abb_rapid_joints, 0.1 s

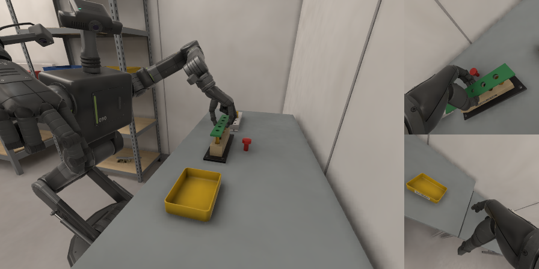R joints 22 109 15 113 102 -73 27, 424 -402 207, 0 0 -100, 100 0 0, 96, tips 15 -12 123, 23 106 124, 6 106 125, -10 40 66, -21 39 60. L joints 132 31 -112 106 78 -71 83, 548 103 102, 0 0 -100, -100 -10 0, 30, tips 15 -25 124, 24 -70 126, 6 -70 126, -10 -43 56, -22 -42 51. Torso joints 177. Base. Camera 726 -554 351, -33 85 -40, 93 36 0
T_ROB_R: MoveAbsJ [21.5,108.6,15.2,112.6,101.7,-73.5,27.4], vmax, fine, tool0;
T_ROB_R: g_MoveTo 96.0;
T_ROB_R: Set_thumb [15.0,-12.3,123.0];
T_ROB_R: Set_index [23.2,105.5,124.3];
T_ROB_R: Set_middle [5.9,106.3,125.3];
T_ROB_R: Set_ring [-9.7,39.9,66.4];
T_ROB_R: Set_little [-20.8,38.5,59.7];
T_ROB_L: MoveAbsJ [132.2,31.3,-112.2,106.2,77.9,-71.0,82.7], vmax, fine, tool0;
T_ROB_L: g_MoveTo 30.4;
T_ROB_L: Set_thumb [14.8,-24.8,124.4];
T_ROB_L: Set_index [23.5,-70.0,125.6];
T_ROB_L: Set_middle [6.0,-70.3,125.5];
T_ROB_L: Set_ring [-10.0,-43.0,55.8];
T_ROB_L: Set_little [-21.9,-41.9,50.8];
Set_torso [177.1];
Set_base [0.0,0.0,0.0];

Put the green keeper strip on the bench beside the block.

T_ROB_R: Set_thumb [14.9,-12.0,123.1];
T_ROB_R: Set_index [23.3,105.6,124.3];
T_ROB_R: Set_middle [5.5,106.3,125.3];
T_ROB_R: Set_ring [-9.8,40.3,67.0];
T_ROB_R: Set_little [-20.6,39.0,59.5];
T_ROB_L: MoveAbsJ [132.5,31.2,-111.7,105.7,78.6,-71.4,82.1], vmax, fine, tool0;
T_ROB_L: g_MoveTo 15.7;
T_ROB_L: Set_thumb [17.1,-48.3,116.8];
T_ROB_L: Set_index [21.9,-56.2,122.3];
T_ROB_L: Set_middle [5.6,-57.3,120.9];
T_ROB_L: Set_ring [-10.2,-43.3,55.7];
T_ROB_L: Set_little [-21.1,-41.0,51.2];
